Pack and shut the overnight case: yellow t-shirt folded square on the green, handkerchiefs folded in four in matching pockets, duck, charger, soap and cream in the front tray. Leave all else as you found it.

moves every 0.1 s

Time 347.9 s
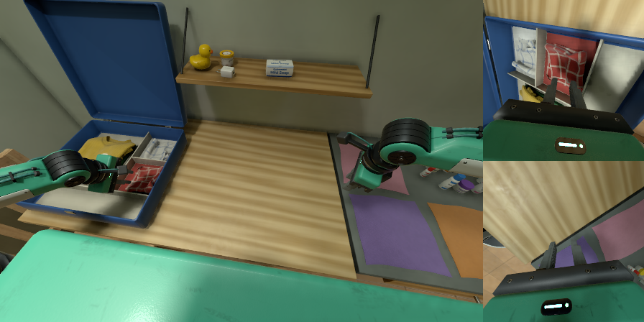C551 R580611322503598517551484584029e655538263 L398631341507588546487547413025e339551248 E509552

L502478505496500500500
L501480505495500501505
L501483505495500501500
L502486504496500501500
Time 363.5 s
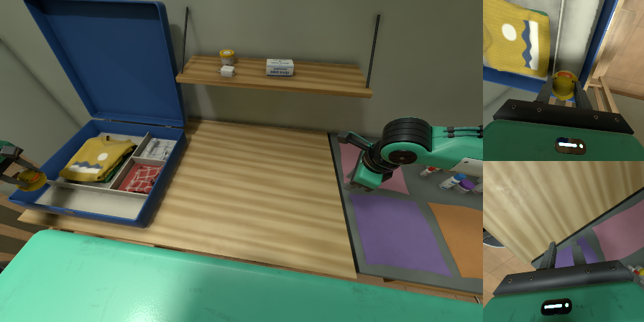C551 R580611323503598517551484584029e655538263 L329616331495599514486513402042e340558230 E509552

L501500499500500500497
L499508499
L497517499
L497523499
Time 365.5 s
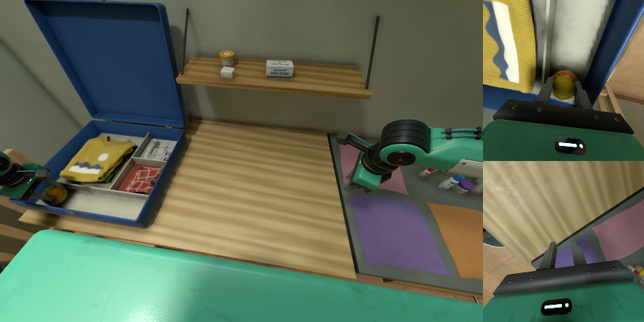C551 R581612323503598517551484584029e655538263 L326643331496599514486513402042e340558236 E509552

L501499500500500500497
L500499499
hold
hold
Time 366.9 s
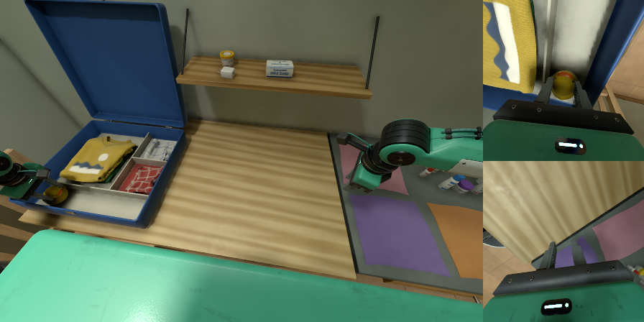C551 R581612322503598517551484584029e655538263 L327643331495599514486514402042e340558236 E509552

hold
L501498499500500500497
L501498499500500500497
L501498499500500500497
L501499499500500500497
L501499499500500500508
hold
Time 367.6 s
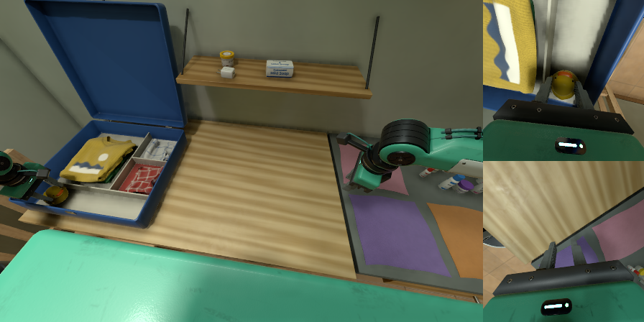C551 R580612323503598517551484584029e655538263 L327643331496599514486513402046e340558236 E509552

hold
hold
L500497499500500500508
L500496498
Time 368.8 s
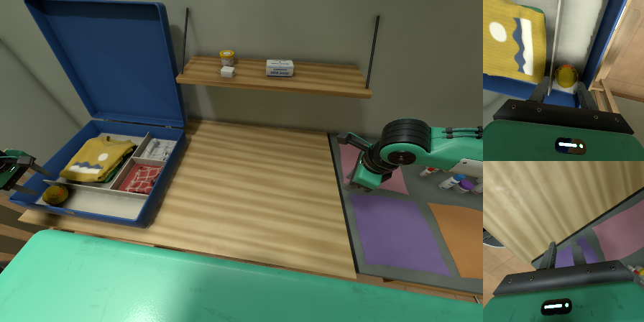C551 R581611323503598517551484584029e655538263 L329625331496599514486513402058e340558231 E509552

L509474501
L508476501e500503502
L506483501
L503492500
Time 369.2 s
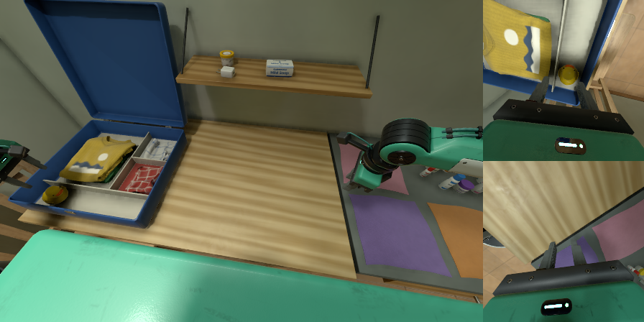C551 R580611323503598517551484584029e655538263 L332617332496599514486513402058e340559231 E509552

hold
hold
L515491504500501500500
L531484509
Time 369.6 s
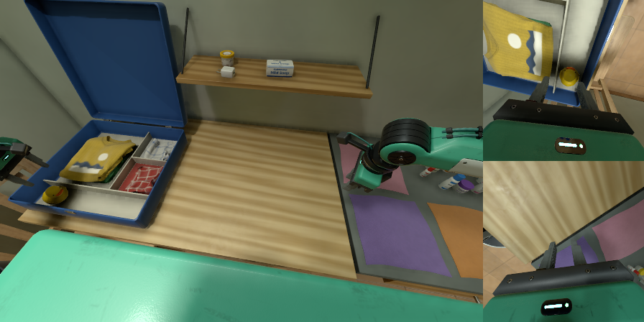C551 R581611323503598517551484584029e656538263 L336615333496599514485513402058e341558232 E509552

L539481512500501500500
L541481513500501500500
L541479512500502499500e498497519
L543478513e498498522
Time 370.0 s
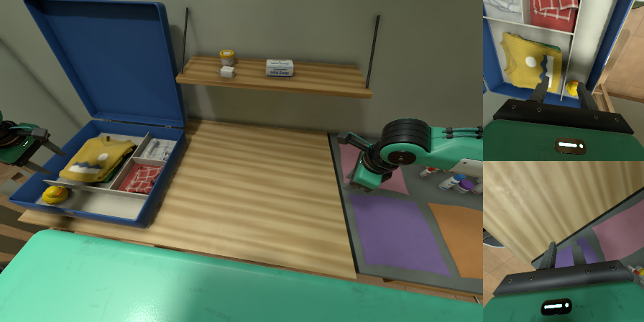C551 R580611322503598517551484584029e655538263 L353607339497599514483514402058e339556238 E509552

L544479514500501499500e499497528
L546479514
L545479514500501499500
L545480514499502499500
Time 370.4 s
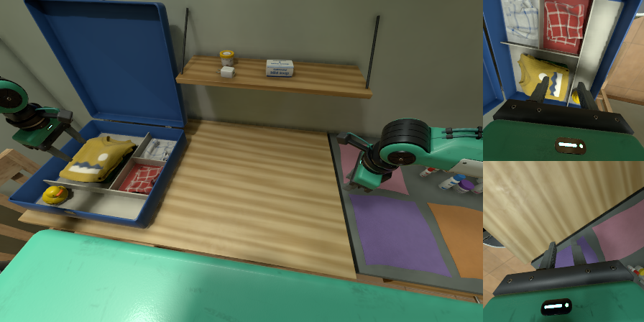C551 R580611322503598517551484584029e655538263 L370599345497599514482513402058e339554250 E509552

L545477514
L544476514500501499500
L544475514
L546476515500502499500
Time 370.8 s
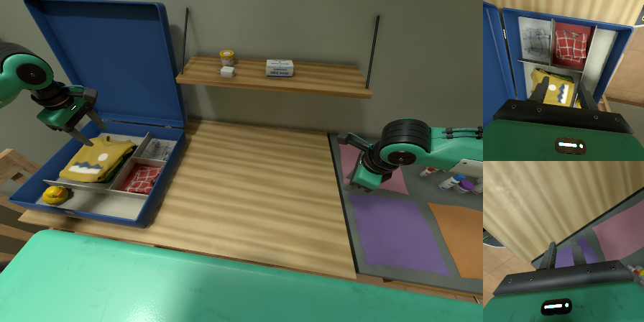C551 R580611322503598517551484584029e655538263 L392588352499599514481513403058e341550266 E509552

L548476515
L549477516500501499500e514482543
L548476515501501499500
L547475514501502499500
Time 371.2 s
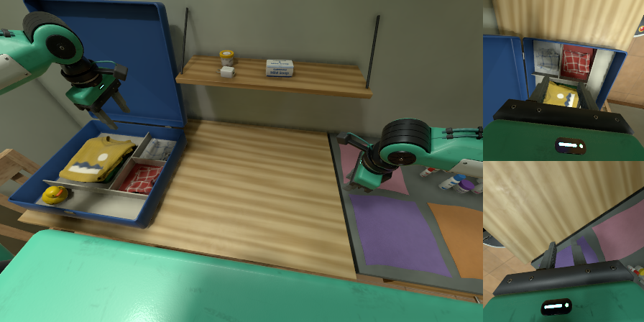C551 R580611322503598517551484584029e655538263 L412578359500599514479514403058e347542284 E509552

L547475514
L547476515500501499500
L546476516500501499500e528478539
L545478518500502499500
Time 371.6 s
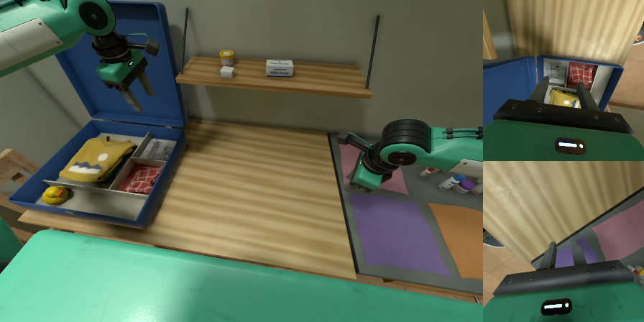C551 R580611322503598517551484584029e655538263 L432568366501599514477514404058e357534302 E509552

L544480518
L543483518500501499500
L541484520500501499500
L538484521500501499500e535485528
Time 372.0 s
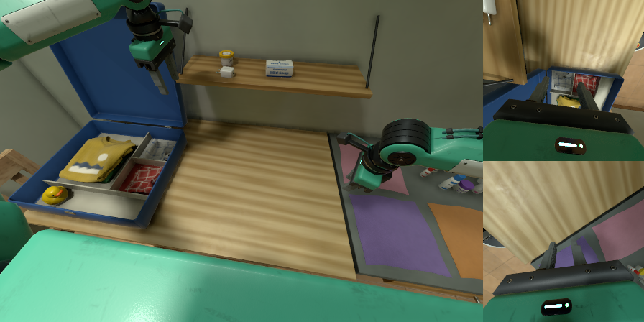C551 R580611322503598517551484584029e655538263 L451561375502599513475513404058e371527316 E509552

L537484523500501500500e538485527
L538484526499501500500e542486527
L538486528498501500500
L537487529499501500500
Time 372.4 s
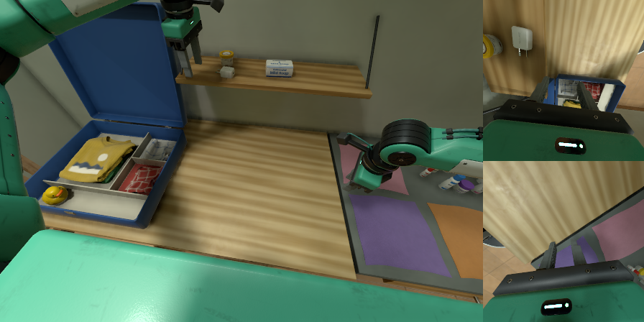C551 R580611322503598517551484584029e655538262 L467555387502599510474510404058e389521328 E509552

L535489528499501500500
L532489527499501500500
L528491525499501500500
L523494522499501500500e539495511
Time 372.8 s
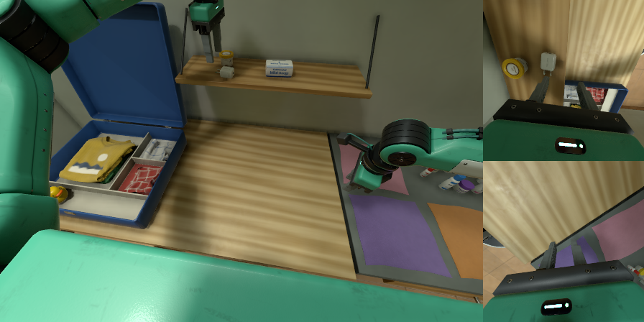C551 R580611322503598517551484584029e655538262 L479551397502600508472508404058e408519336 E509552

L517499518499501501500
L511504514
L508512512499500500500
L507518511
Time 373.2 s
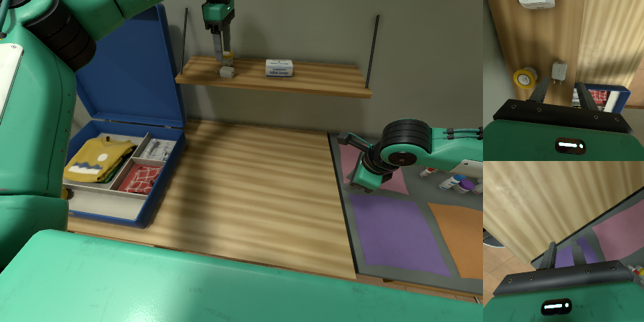C551 R580611322503598517551484584029e655538262 L486555405501600505472505404058e419519339 E509552

L506520509499500500500
L504517506499501500500
L501509503
L499502500500500500500
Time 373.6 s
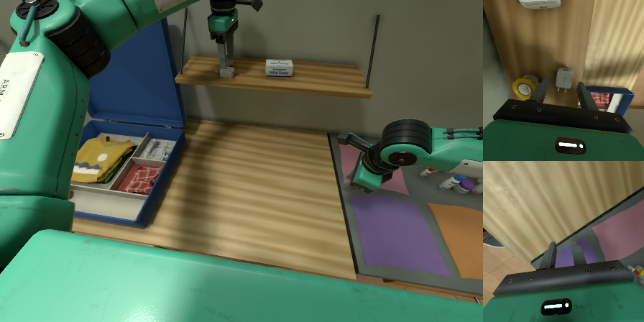C551 R580611322503598517551484584029e655538262 L488561408501600504471504404058e422523340 E509552

hold
hold
hold
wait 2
L497499499
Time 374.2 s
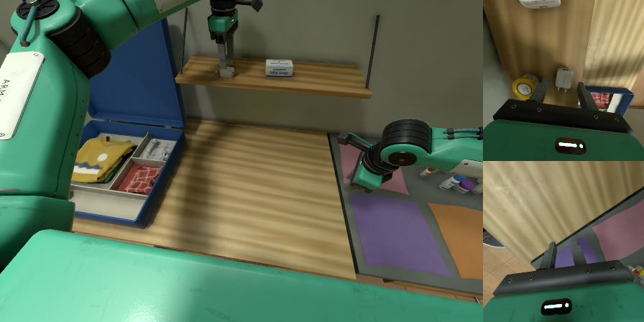C551 R580611322503598517551484584029e655538262 L488561408501600503471504404058e423523341 E509552

hold
hold
hold
L499506499
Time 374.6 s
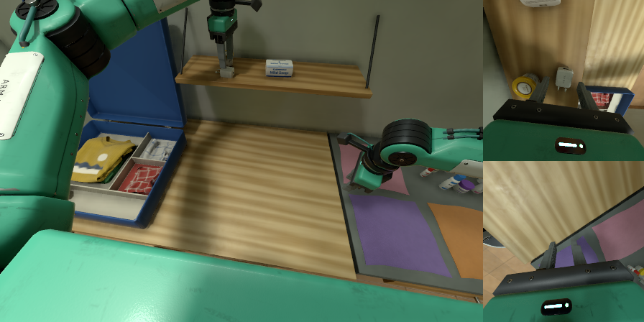C551 R580611322503598517551484584029e655538262 L487561408501600504471504404058e422523341 E509552

L498512499
L497516499
L497516499e498506501
L498512499
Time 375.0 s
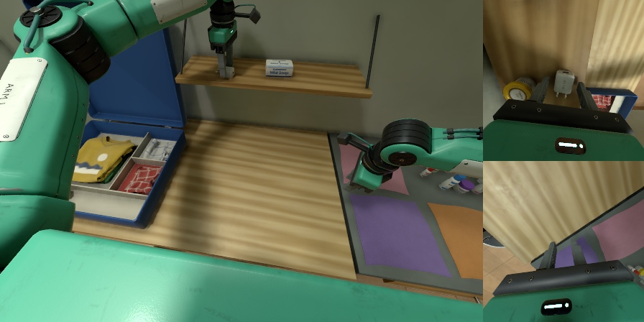C551 R580611322503598517551484584029e655538262 L487568408501600503471503404058e421526341 E509552

L498507499
L499504499
hold
hold
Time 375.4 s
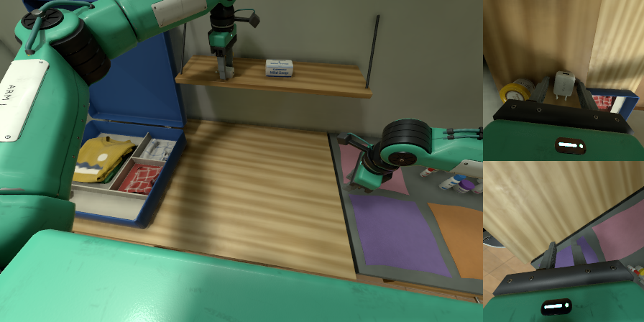C551 R580611322503598517551484584029e655538262 L487570408501600503471504404058e420526341 E509552

L499499498500500500496
hold
L499499499500500500496
hold
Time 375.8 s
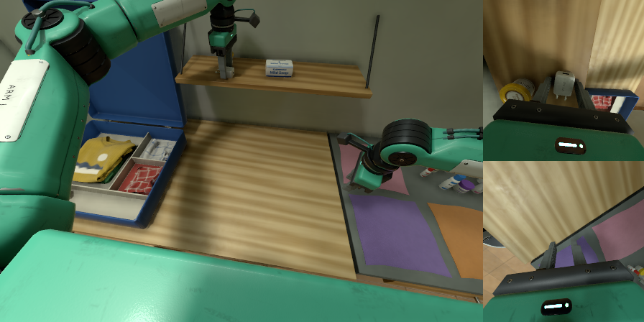C551 R580611322503598517551484584029e655538262 L487570408501600503471503404050e420526341 E509552

L499499499500500500496
hold
L499499498500500500496
hold
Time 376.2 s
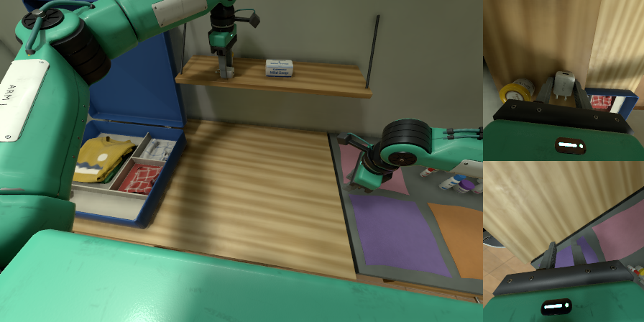C551 R580611322503598517551484584029e655538262 L487570408500600503471503404042e420526341 E509552

L499499499500500499496
hold
L498499499500500500496
hold
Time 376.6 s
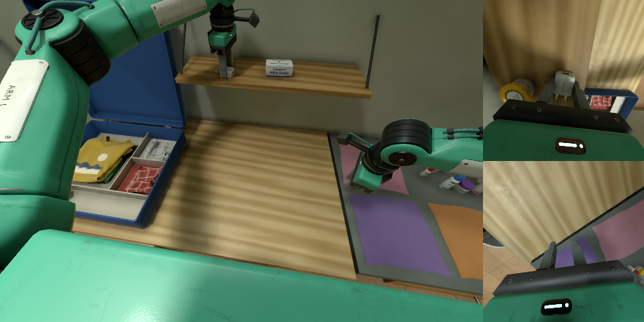C551 R580611322503598517551484584029e655538262 L486569408501600503471503404036e420527341 E509552

L499499499501500500496
hold
L499499498500500500496
hold
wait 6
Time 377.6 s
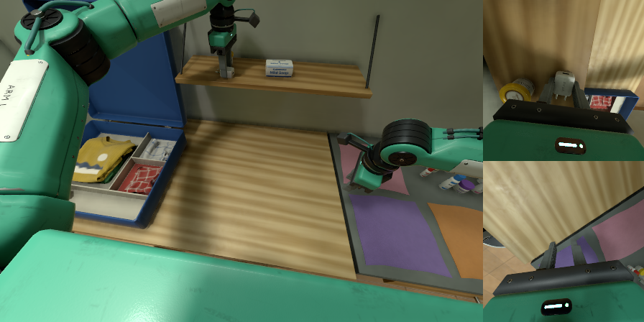C551 R580611322503598517551484584029e655538262 L487569408501600503471503404035e420526341 E509552

L499491498
L500483497
L499480495
L498482493
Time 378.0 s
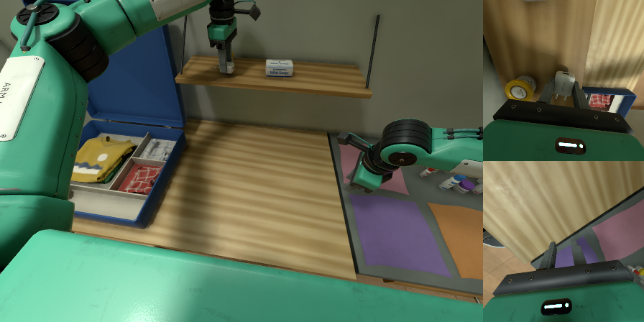C551 R580611322503598517551484584029e655538262 L487564407501600503471504404035e420524341 E509552

L494487488
L490491480
L485492471e473494491
L482491464
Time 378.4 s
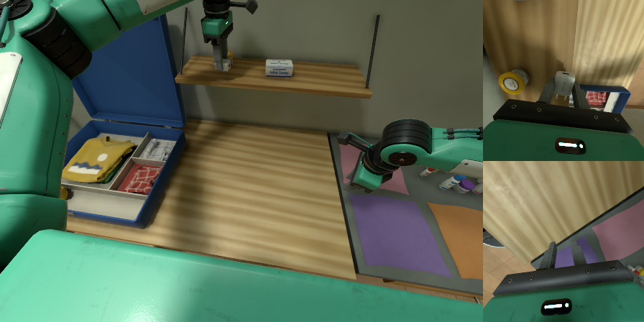C551 R580611322502598517551484585029e655538262 L483560399501600504471504404035e412522338 E509552

L480493462
L479497463
L477502467
L474506470500499500500e467503485
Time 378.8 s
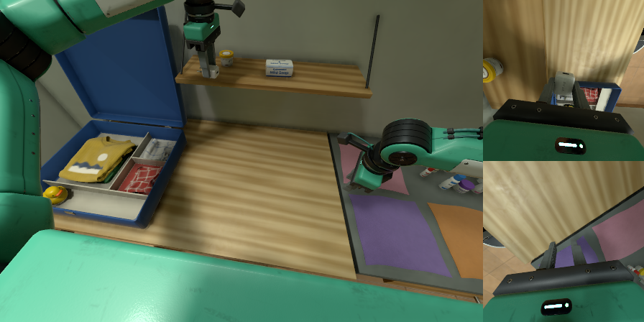C551 R580611322502598517551484584029e655538262 L475559385501600504471504404035e397522332 E509552

L470511472500498500500
L466515473500498500500
L461519474
L458521476500499499500
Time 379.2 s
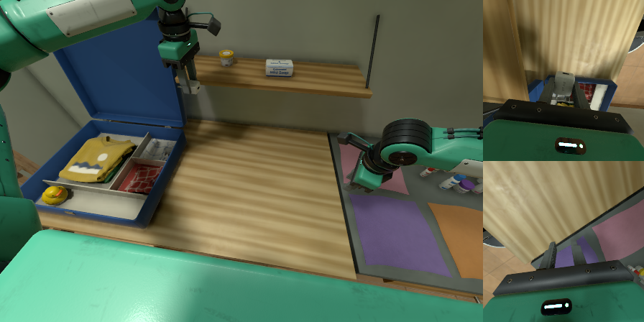C551 R580611322502598517551484585029e655538262 L460565373501600505473505404035e381526324 E509552

L457521477501499499500e460515471
L456521476501499500500
L456522475
L457523476500498500500
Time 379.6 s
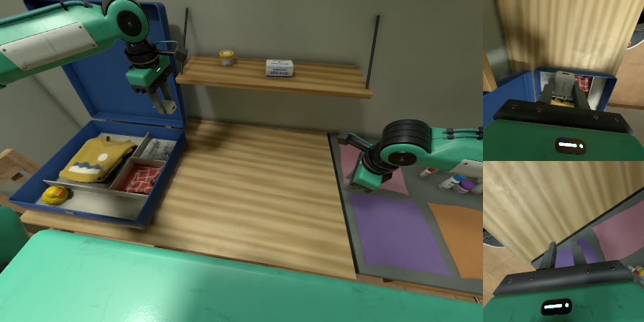C551 R580611322503598517551484584029e655538262 L442575363502600507475507403035e363533310 E509552

L457522478
L457520479500499500500
L457519479500499501500
L457518479500498501500
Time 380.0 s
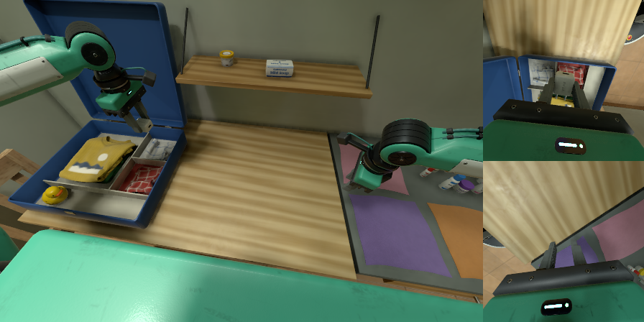C551 R580611322503598517551484585029e655538263 L423585354502600507477507403035e351542292 E509552

L456517479
L455517479499499500500
L455517481499499500500
L455518482500499500500
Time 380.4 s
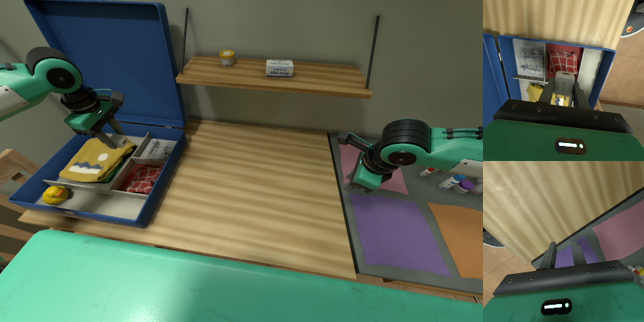C551 R580611322503598517551484584029e655538263 L404593346502600506479506402035e342548273 E509552

L456518482500498500500
L456518482
L457518483e496510462
L458518483499499501500e498511465
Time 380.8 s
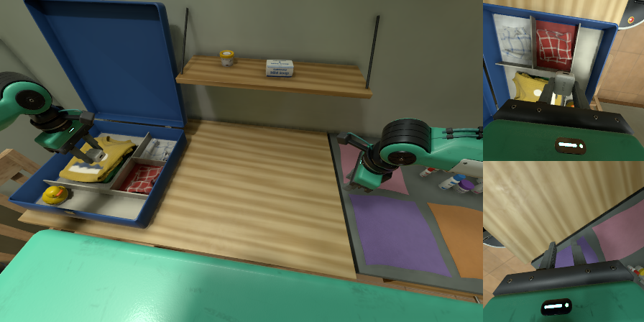C551 R580611322503598517551484585029e655538263 L384601339502600506480506402035e339552254 E509552

L461519484499498501500e499509470
L463520486500498500500
L466522487
L469522489500499501500
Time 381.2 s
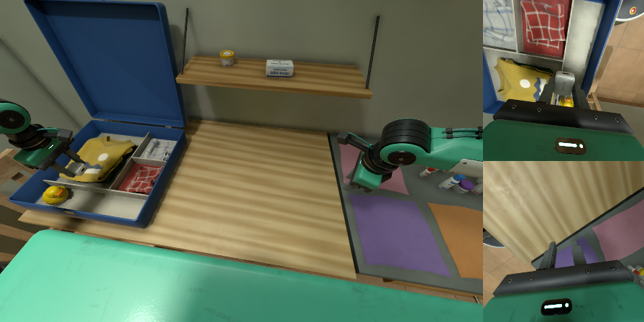C551 R580611322503598517551484584029e655538263 L370609334502600505483505402035e339555241 E509552

L471523489
L471524489499499500500
L473524490e501502489
L476525491500499501500e501503492
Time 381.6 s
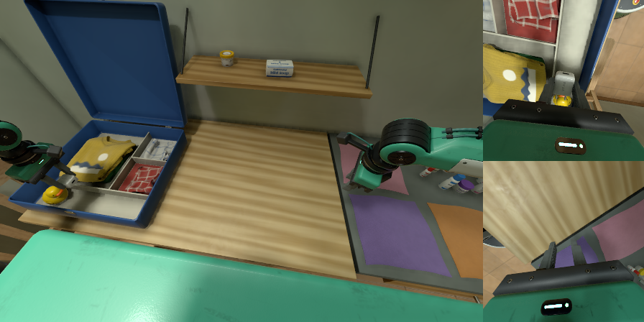C551 R580611322503598517551484584029e655538263 L357620329502600504484504401035e340556235 E509552

L483525494500499501500e500501497
L490524496e500500504
L495525497
L499525499
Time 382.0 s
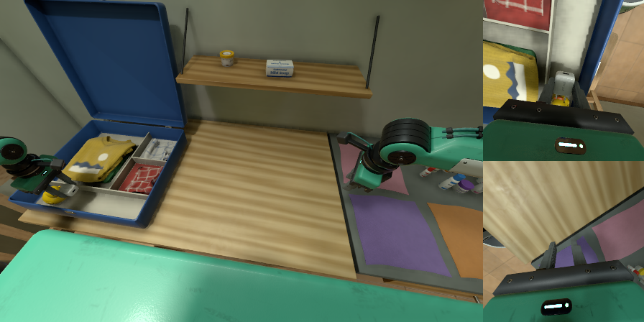C551 R580611323503598517551484584029e655538263 L350633327501600504485504401035e340556235 E509552

L500527499
L500525499
L500522498
L500518498
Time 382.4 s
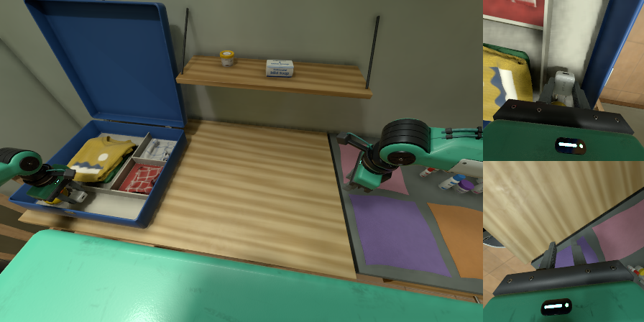C551 R580611322503598517551484584029e655538263 L350643327501600504485504401035e339555239 E509552

L501514498
L501511499e500502507
L501509499e500503506
L501507500
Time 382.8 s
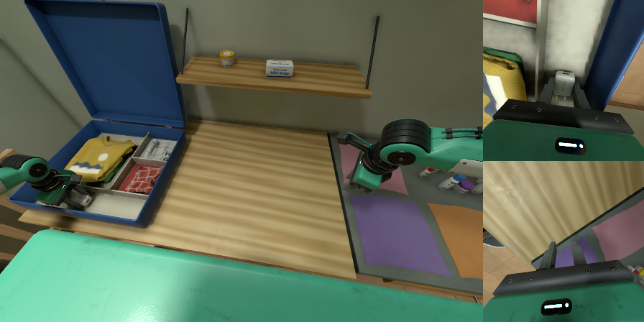C551 R580611322503598517551484584029e655538263 L350651327501600504485504401035e339555242 E509552

L501506499
L500506499
hold
hold
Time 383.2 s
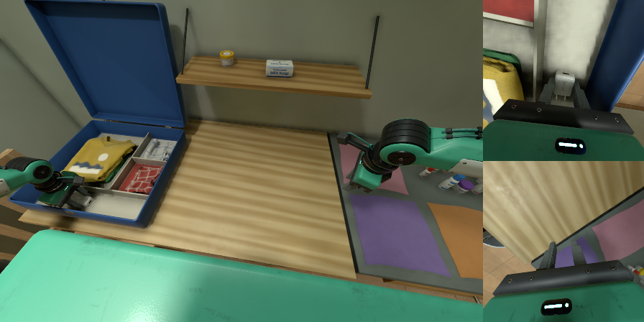C551 R580611323503598517551484584029e655538263 L350653327501600504485504401035e339555243 E509552

hold
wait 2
L501501500500500500509
hold
L501501499500500500514
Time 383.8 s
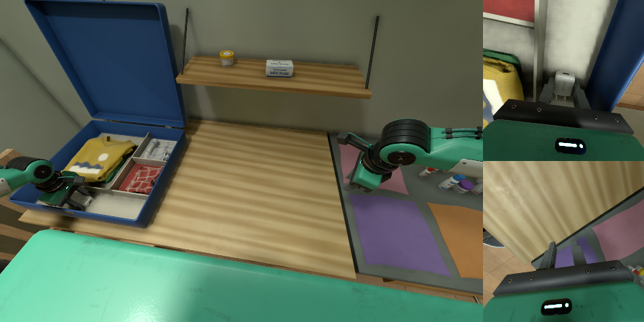C551 R580611323503598517551484584029e655538263 L350653327501600503485503401046e339555244 E509552

L500500499500500500512
L500496500
L500489500
L500482499
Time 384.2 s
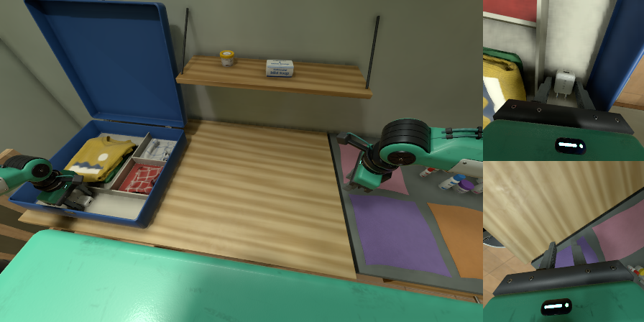C551 R580611322503598517551484584029e655538263 L350651327501600503485503401048e339555243 E509552

L500477498
L501475498501499500500
L504473500e501504489
L507471501501499500500
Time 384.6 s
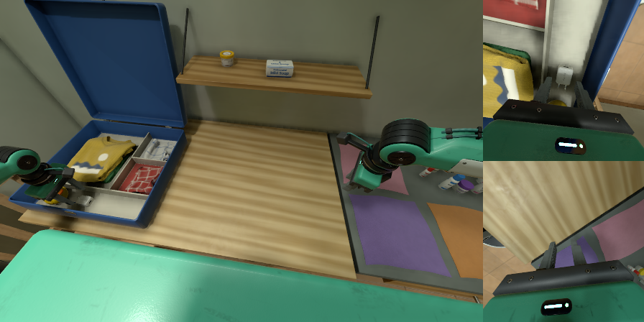C551 R580611323503598517551484584029e655538263 L351640327501600504486504401048e339556238 E509552

L509469502
L510469502500499500500
L509472503500498499500
L508478502501498499500
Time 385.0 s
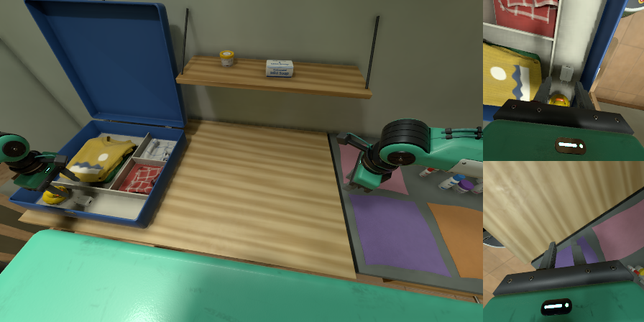C551 R580611323503598517551484584029e655538263 L354628329501600505488505401048e339556235 E509552

L505487501
L502495499
hold
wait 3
L502499500
